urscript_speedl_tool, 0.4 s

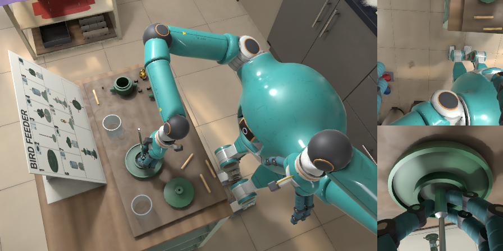R -86 973 391, -45 89 -4, 7 0 -100, 9, tips 0 -14 145, 12 15 145, -12 10 146. L 276 705 211, 0 100 0, -37 0 93, 126, tips 0 75 145, 12 -74 147, -12 -74 147. Base. Camera 1019, 6 88 47, 100 -7 0

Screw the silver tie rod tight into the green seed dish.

speedl(in_tool([0.013, 0.000, -0.039, 0.00, 0.00, 0.00]), a=5) # right
rq_move(187) # right
set_thumb([0.000, -0.029, 0.001]) # right
set_index([0.000, 0.019, 0.002]) # right
set_middle([0.000, 0.031, 0.002]) # right
speedl(in_tool([0.000, 0.000, 0.000, 0.00, 0.00, 0.00]), a=5) # left
rq_move(0) # left
set_thumb([0.000, 0.000, 0.000]) # left
set_index([0.000, 0.000, 0.000]) # left
set_middle([0.000, 0.000, 0.000]) # left
set_base([0.000, 0.000, 0.000])
